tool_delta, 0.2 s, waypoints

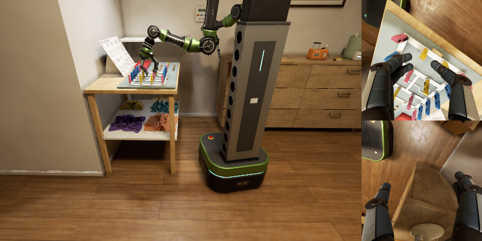R 316 321 1875, 6 100 3, -50 0 86, 126, tips 0 -75 146, 12 74 147, -12 74 147. L -197 320 1259, 14 99 4, -89 15 -43, 36, tips 0 27 145, 12 -28 147, -12 -25 146. Base. Camera 1188, 0 48 88, 100 0 0

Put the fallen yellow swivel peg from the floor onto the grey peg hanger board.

R500500500500500500500 L509478447500500500505t500502500i500498500m500496500 B500500500
